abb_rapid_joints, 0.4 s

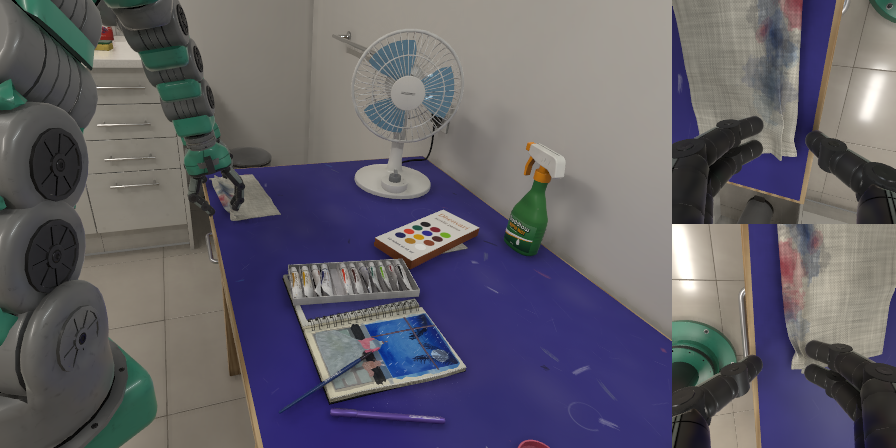R joints -32 13 -7 25 -2 11 73, 544 84 32, 18 -11 -98, 85 -49 21, 36, tips 0 -27 145, 12 26 146, -12 25 147. L joints -16 11 29 24 -59 14 -11, 645 237 29, 19 -11 -98, -84 50 -22, 36, tips 0 27 146, 12 -26 147, -12 -26 147. Camera -11 -615 498, 71 50 -50, 60 -80 7
T_ROB_R: MoveAbsJ [-32.2,13.3,-6.8,25.2,-2.2,11.5,73.2], vmax, fine, tool0;
T_ROB_R: g_MoveTo 35.8;
T_ROB_R: Set_thumb [0.0,-27.1,145.1];
T_ROB_R: Set_index [11.5,26.2,146.4];
T_ROB_R: Set_middle [-11.5,25.4,146.9];
T_ROB_L: MoveAbsJ [-16.5,11.3,29.3,23.8,-59.0,13.6,-10.5], vmax, fine, tool0;
T_ROB_L: g_MoveTo 36.2;
T_ROB_L: Set_thumb [0.0,27.4,145.7];
T_ROB_L: Set_index [11.5,-25.7,146.7];
T_ROB_L: Set_middle [-11.5,-26.0,146.9];

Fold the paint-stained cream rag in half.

T_ROB_R: MoveAbsJ [-31.5,11.6,1.1,24.2,-4.1,15.9,62.9], vmax, fine, tool0;
T_ROB_R: g_MoveTo 36.0;
T_ROB_R: Set_thumb [0.0,-27.2,145.1];
T_ROB_R: Set_index [11.5,26.8,146.2];
T_ROB_R: Set_middle [-11.5,25.7,147.0];
T_ROB_L: MoveAbsJ [-23.3,11.0,29.1,21.0,-53.7,18.1,-13.3], vmax, fine, tool0;
T_ROB_L: g_MoveTo 36.3;
T_ROB_L: Set_thumb [0.0,27.2,145.5];
T_ROB_L: Set_index [11.5,-26.3,146.9];
